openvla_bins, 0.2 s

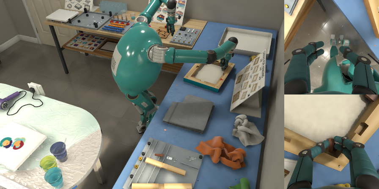R 650 -227 1965, -5 68 73, -1 -73 68, 12, tips 0 -15 145, 12 14 146, -12 14 147. L 236 -506 1998, 7 74 67, 27 64 -72, 40, tips 0 29 146, 12 -28 147, -12 -28 147. Base. Camera 2027, -7 -74 -67

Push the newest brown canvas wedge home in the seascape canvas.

122 128 128 122 133 123 24 128 128 128 128 128 128 128 128 128 128 128 128 128 128 128 82 128 128 128 128 128 128 128 128 128 128 128 128
